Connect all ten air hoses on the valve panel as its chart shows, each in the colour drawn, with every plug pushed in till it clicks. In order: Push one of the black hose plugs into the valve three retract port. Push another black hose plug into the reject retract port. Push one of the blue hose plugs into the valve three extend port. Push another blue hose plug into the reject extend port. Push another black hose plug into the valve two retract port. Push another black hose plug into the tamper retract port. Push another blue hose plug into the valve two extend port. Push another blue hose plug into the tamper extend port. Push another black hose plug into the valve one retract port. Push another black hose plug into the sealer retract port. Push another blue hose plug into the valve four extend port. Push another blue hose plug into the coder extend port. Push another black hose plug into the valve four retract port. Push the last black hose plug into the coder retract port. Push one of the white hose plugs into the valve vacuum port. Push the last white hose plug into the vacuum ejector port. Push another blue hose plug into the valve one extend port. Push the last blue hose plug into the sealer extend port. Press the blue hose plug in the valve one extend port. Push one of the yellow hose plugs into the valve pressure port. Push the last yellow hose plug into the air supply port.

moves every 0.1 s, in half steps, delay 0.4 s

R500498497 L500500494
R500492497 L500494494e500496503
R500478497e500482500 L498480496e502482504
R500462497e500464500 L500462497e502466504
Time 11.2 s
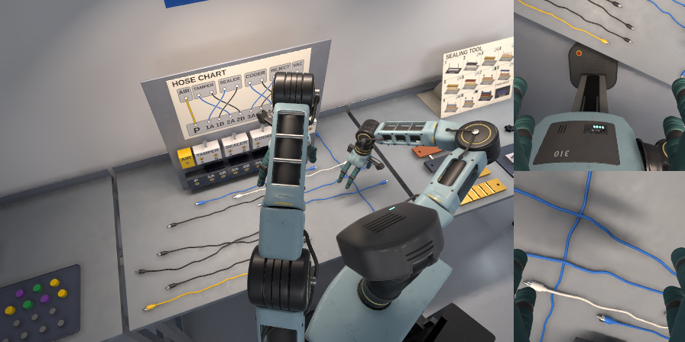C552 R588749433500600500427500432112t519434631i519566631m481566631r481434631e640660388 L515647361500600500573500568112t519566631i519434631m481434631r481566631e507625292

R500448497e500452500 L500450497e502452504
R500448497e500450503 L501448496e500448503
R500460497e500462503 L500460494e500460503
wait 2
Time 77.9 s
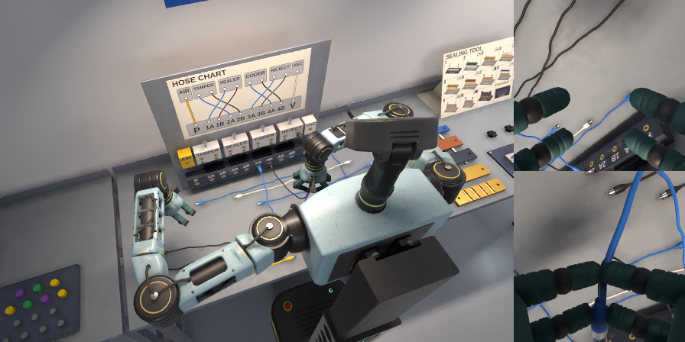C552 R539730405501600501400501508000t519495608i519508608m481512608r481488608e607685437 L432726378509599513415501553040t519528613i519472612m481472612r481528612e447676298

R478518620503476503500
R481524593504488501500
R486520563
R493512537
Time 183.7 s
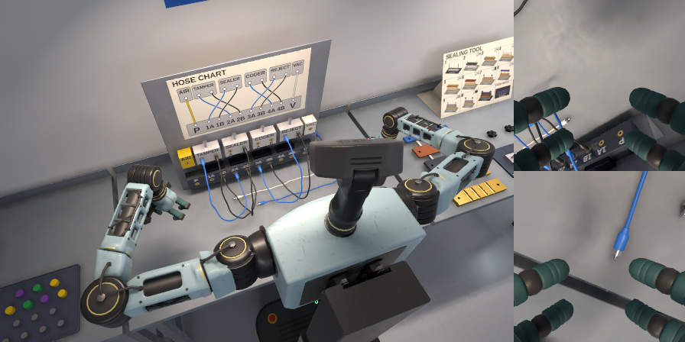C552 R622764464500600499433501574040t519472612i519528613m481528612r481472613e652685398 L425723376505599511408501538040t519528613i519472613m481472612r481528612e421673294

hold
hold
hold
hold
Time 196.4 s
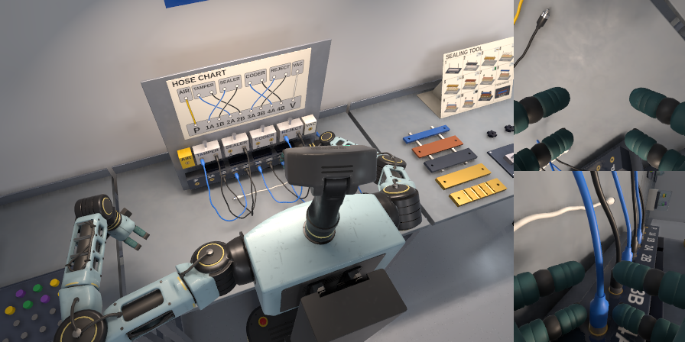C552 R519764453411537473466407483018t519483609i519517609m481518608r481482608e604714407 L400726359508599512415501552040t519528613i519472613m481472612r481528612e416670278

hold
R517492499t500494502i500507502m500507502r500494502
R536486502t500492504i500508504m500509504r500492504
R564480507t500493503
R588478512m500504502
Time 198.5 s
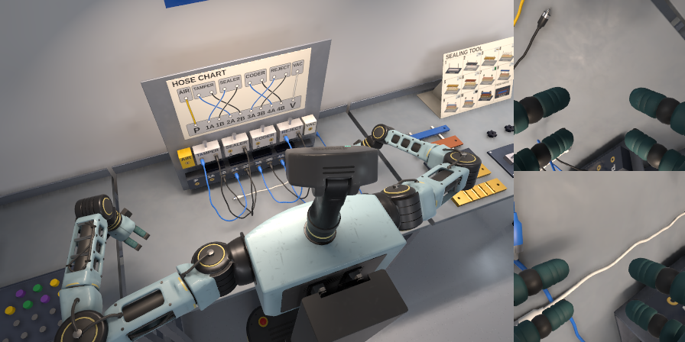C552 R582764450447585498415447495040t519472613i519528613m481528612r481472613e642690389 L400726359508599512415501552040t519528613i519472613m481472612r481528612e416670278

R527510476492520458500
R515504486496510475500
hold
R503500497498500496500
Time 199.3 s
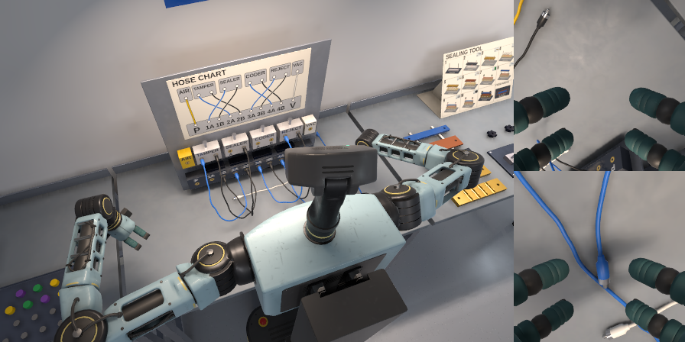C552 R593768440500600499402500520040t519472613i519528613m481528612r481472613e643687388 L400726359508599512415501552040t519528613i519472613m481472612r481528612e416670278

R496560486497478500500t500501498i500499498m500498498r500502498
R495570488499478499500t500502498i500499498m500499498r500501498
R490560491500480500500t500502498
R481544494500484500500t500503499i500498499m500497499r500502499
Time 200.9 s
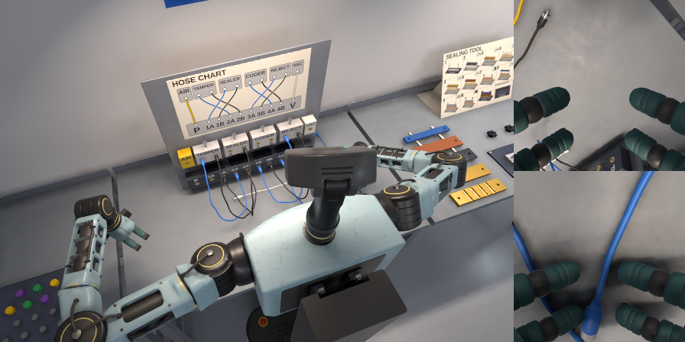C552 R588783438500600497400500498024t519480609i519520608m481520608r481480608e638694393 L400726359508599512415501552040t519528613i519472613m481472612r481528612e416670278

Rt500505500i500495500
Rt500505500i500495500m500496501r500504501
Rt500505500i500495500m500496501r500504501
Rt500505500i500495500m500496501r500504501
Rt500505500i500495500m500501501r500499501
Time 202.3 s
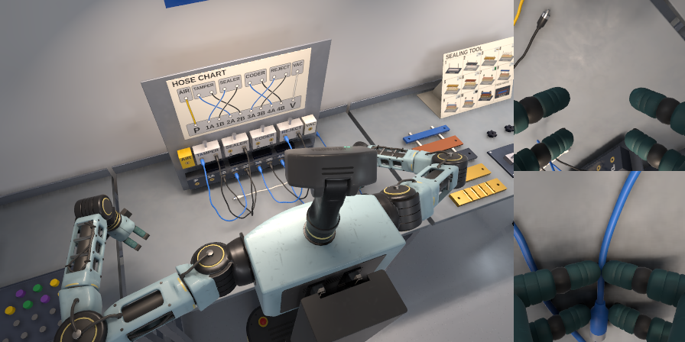C552 R588783438500600497400500498000t519493609i519510609m481514608r481486608e638694393 L400726359508599512415501552040t519528613i519472613m481472612r481528612e416670279

hold
hold
hold
hold
hold
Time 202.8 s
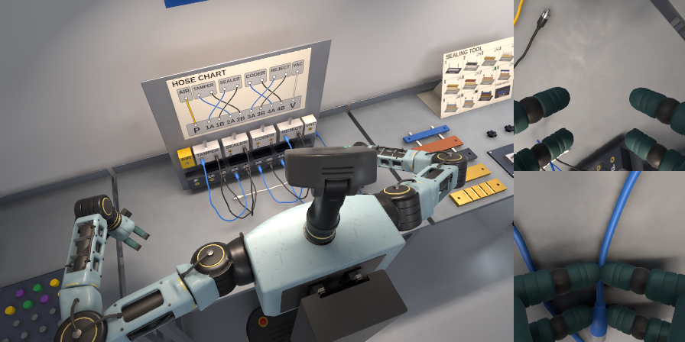C552 R588784439500600498400500498000t519494608i519508608m481512607r481488607e638694393 L400726359508599512415501552040t519528613i519472613m481472612r481528612e416670279

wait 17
R503486497
R503464497
R499430499
R493404496
R481380494500498500500
R470362494500496500500
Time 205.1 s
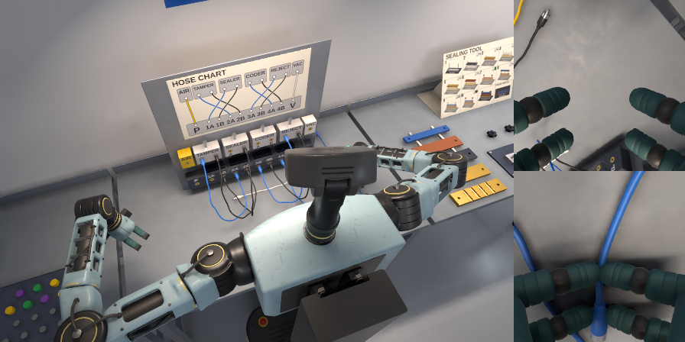C552 R588784438500600498400500498000t519494608i519508608m481512607r481488607e638694393 L400726359508599512415501552040t519528613i519472613m481472612r481528612e416670279

R462350495
R457346494499494499500
R456344492
R453344493499494499500
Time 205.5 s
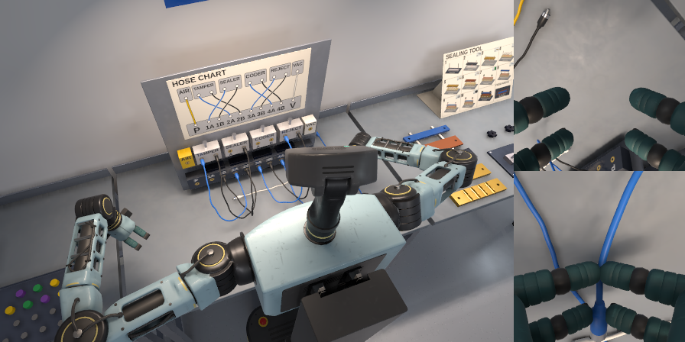C552 R587771438500600498400500498000t519494608i519508608m481512608r481488608e641690391 L400726359508599512415501552040t519528613i519472613m481472612r481528612e416670278

R443348492500494500500e471480541
R429360490500492500500
R402388487500488500500
R376422482500484500500
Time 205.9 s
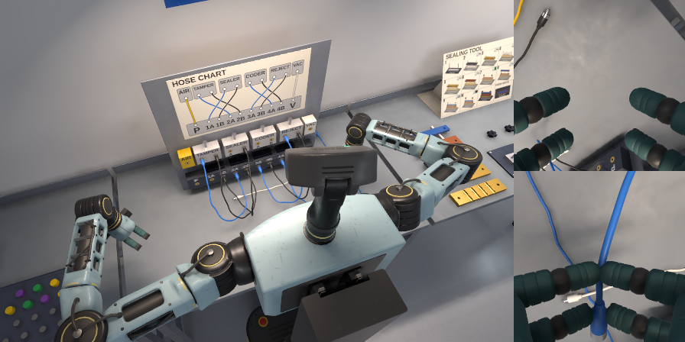C552 R580744437500600498400500495000t519494608i519507608m481512608r481488608e641685392 L400726359508599512415501552040t519528613i519472613m481472612r481528612e416670278

R356462481500482500500
R346492480501482501500
R342512478501482501500e376500572
R343522477503482503500e373492560
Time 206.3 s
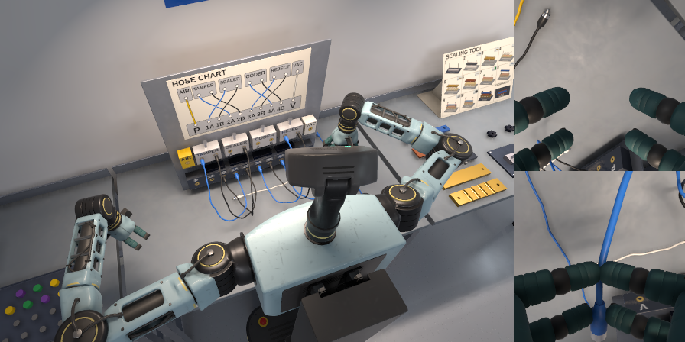C552 R568723436500600499400500490000t519494608i519507608m481512608r481488608e635683399 L400726359508599512415501552040t519528613i519472613m481472612r481528612e416670278

R343524477503482503500e372492549
R343526477503482503500e363500538
R345526481503482503500e357502527
R351528487503484503500
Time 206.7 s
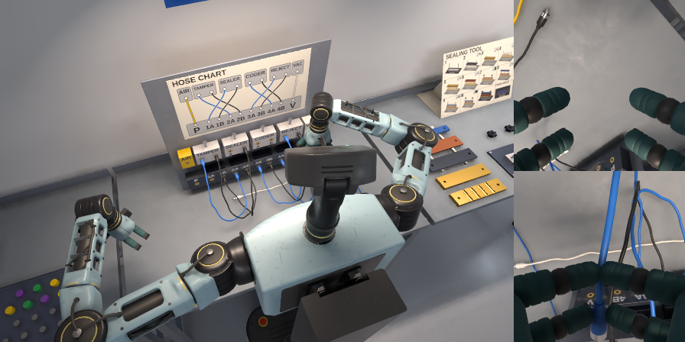C552 R546721434501600499402501481000t519494608i519507608m481512608r481488608e617685413 L400726359508599512415501552040t519528613i519472613m481472612r481528612e416670278

R375530511504488504500
R407532535504490504500
R442532550
R469528553
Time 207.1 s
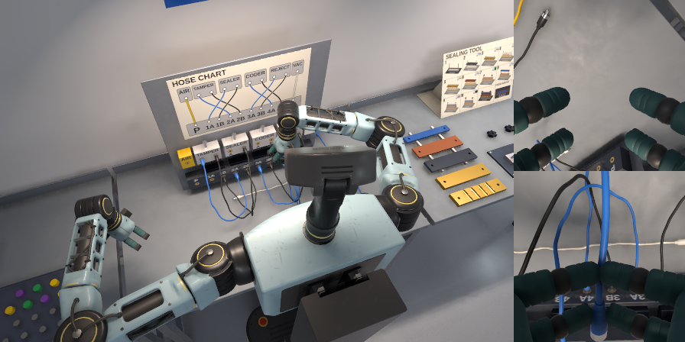C552 R521725430501600500404501472000t519494608i519507608m481512608r481488608e595684420 L400726359508599512415501552040t519528613i519472613m481472612r481528612e416670278

R486518539
hold
hold
R501500501
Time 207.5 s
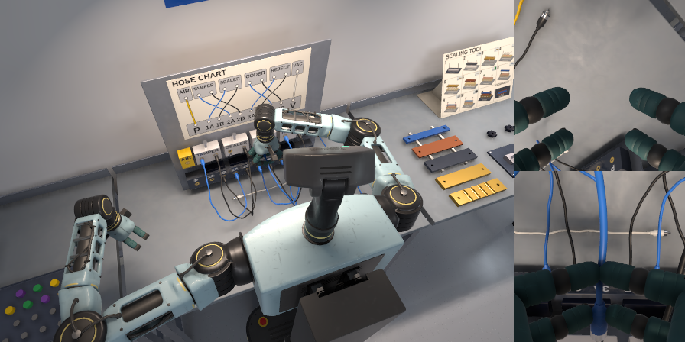C552 R504730433501600501406501466000t519494608i519507608m481512608r481488608e578685420 L399726359508599512415501552040t519528613i519472613m481472612r481528612e416670278

hold
hold
R500498508
R498496517
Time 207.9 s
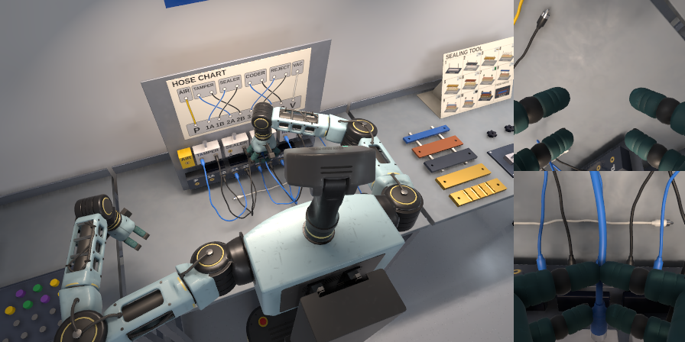C552 R501732438500600501406500465000t519494608i519507608m481512608r481488608e576685420 L400726359508599512415501552040t519528613i519472613m481472612r481528612e416670278

R497496524
R496498526
R496498523
R495498520
R495498520
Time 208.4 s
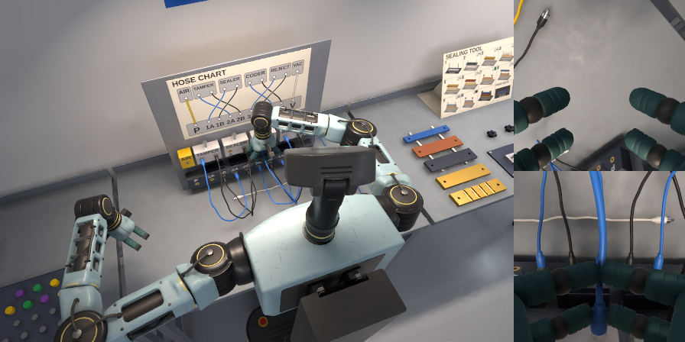C552 R501732440500600501406500465000t519494608i519507608m481512608r481488608e575685420 L400726359508599512415501552040t519528613i519472613m481472612r481528612e416670278

R496500523
R496500526
R494502524
R496502523
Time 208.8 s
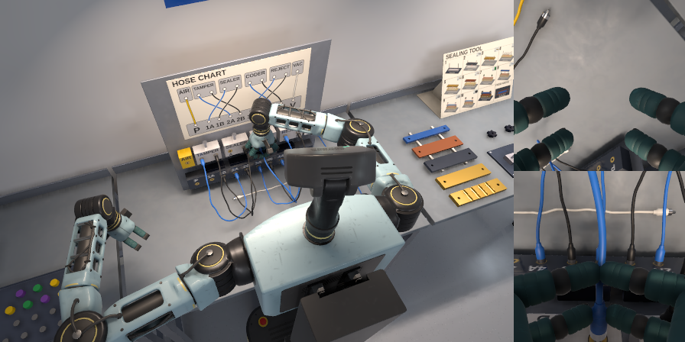C552 R500732443500600501406500465000t519494608i519507608m481512608r481488608e573685419 L400726359508599512415501552040t519528613i519472613m481472612r481528612e416670278

R498502514
R502500507
R503500503
R503500500
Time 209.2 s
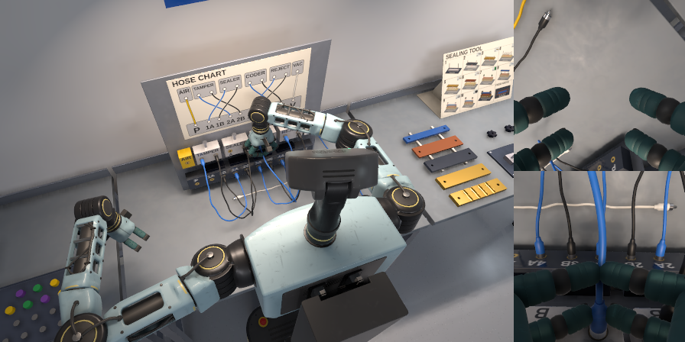C552 R499731445500600502406500465000t519494608i519507608m481511608r481488608e571684419 L400726358508599513415500552040t519528613i519472613m481472612r481528612e416670278

hold
hold
hold
hold
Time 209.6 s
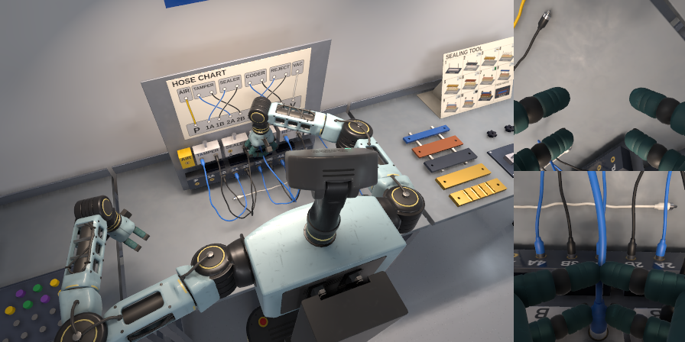C552 R499731445499600502406500465000t519494608i519507608m481511608r481488608e571684419 L400726358508599513415500552040t519528613i519472613m481472612r481528612e416670279

Rt500506496i500491493m500491493r500510493
Rt500498499i500499497m500497497r500503497
Rt500489501i500509500m500506500r500495500
Rt500487501i500512501m500508501r500492501
R501500501t500488501i500512501m500509501r500492501
Rt500494501i500507501m500505501r500495501
Rt500498501r500498501
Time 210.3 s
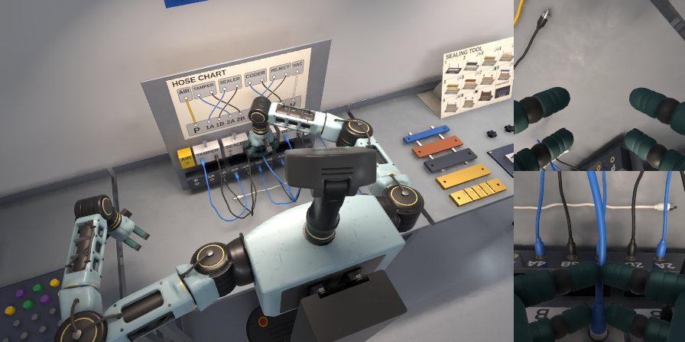C552 R499732445500600502406500465000t519493608i519508608m481512608r481488608e572684419 L400726359508599512415501552040t519528613i519472613m481472612r481528612e416670279

hold
Rt500501500
hold
Rr500501500
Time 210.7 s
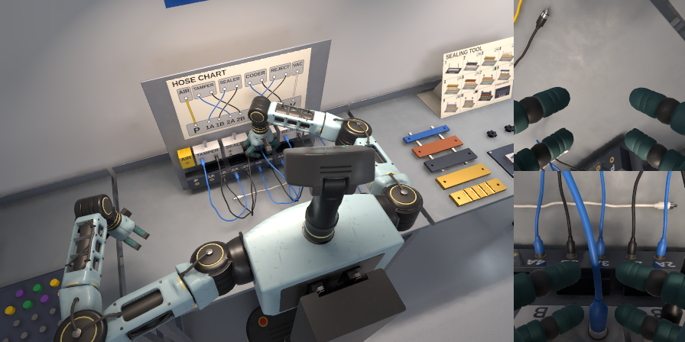C552 R499732446500600502406500465024t519480609i519520609m481520609r481480609e571684419 L400726359508599512415501552040t519528613i519472613m481472612r481528612e416670278

hold
hold
hold
hold
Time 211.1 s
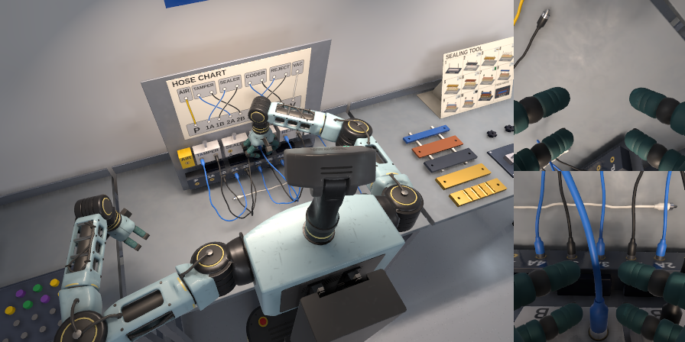C552 R499732445500600502406500465024t519480609i519520609m481520609r481479609e572684419 L400726359508599512415501552040t519528613i519472613m481472612r481528612e416670278

hold
R504500498
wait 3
R504482496t500495500i500505501m500505501r500494500
R507464490500504500500t500492503i500508504m500508504r500491503
R518446468500516500500
R531440442500534500500e537482507
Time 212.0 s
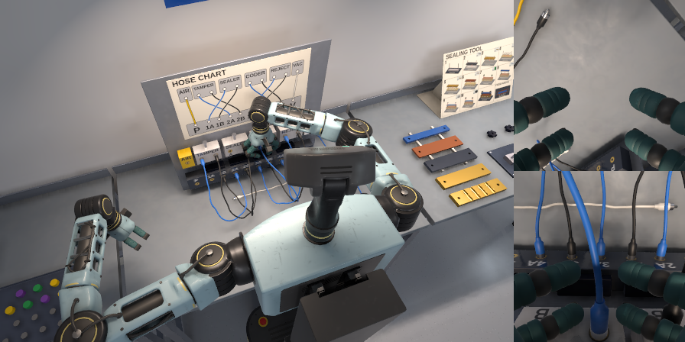C552 R499732445500600502406500466024t519480609i519520609m481520609r481480609e572684419 L400726359508599512415501552040t519528613i519472613m481472612r481528612e416670278

R548444411497556500500t500498501e557484508
R559456389497574500500e568476508
R568472373496584499500e571482505
R571486367496590499500e571490502
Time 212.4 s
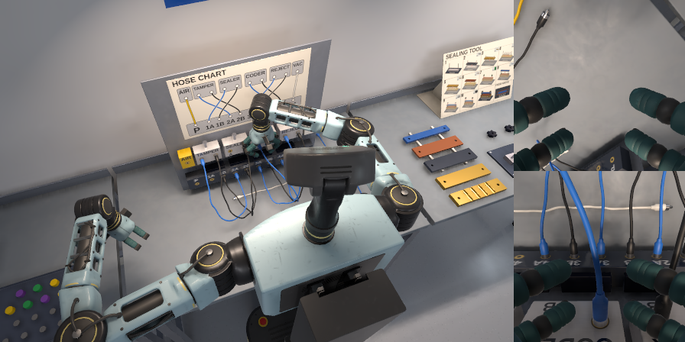C552 R500728444500600502405500468037t519473612i519526612m481526612r481473611e573683419 L400726359508599512415501552040t519528613i519472613m481472612r481528612e416670278

R571510367494590500500e564510498 Le497504503
R570538369494588500500
R566570379494582500500
R559598389494576500500
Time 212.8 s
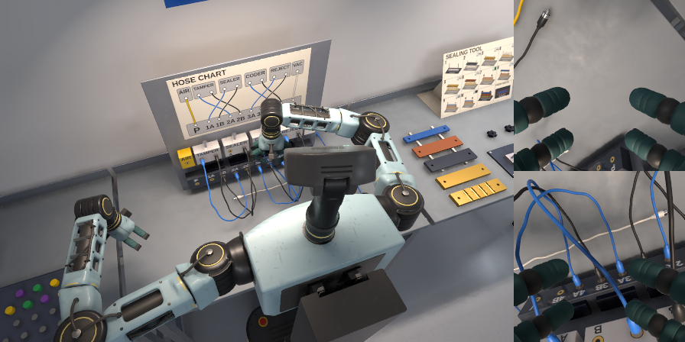C552 R508720429499600502400499502040t519472613i519528613m481528613r481472612e583680421 L400726359508599512415501552040t519528613i519472613m481472612r481528612e416670278

R554616401496568499500
R550626405497564500500
R548630408497560500500
R546630410497558503500
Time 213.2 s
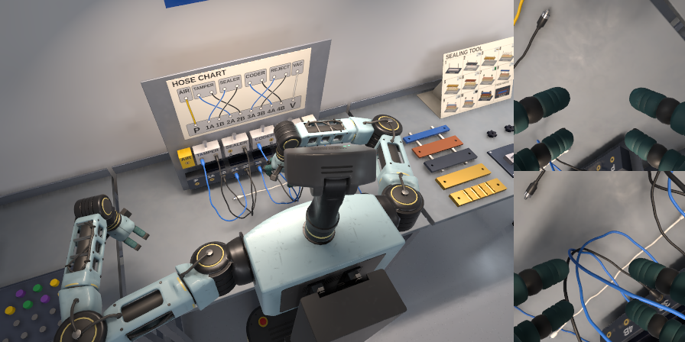C552 R519726407499600501415499552040t519472613i519528613m481528613r481472612e593683420 L400726359508599512415501552040t519528613i519472613m481472612r481528612e416670278

R546626413497556503500
R544618418497552503500
R538596431499544501500
R527572449499532501500
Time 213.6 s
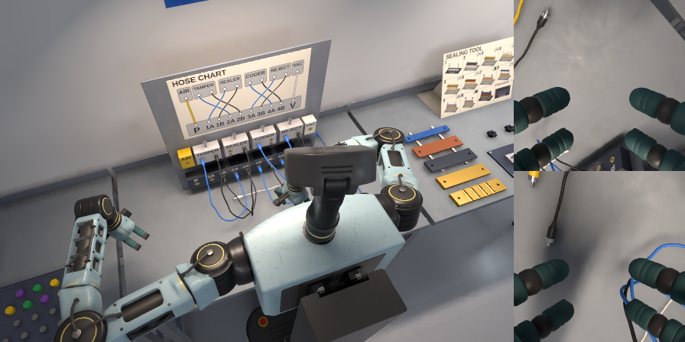C552 R527746392499600500438499579040t519472613i519528613m481528613r481472612e599693418 L400726359508599512415501552040t519528613i519472613m481472612r481528612e416670278

R517542469500520500500
R509520484
hold
hold
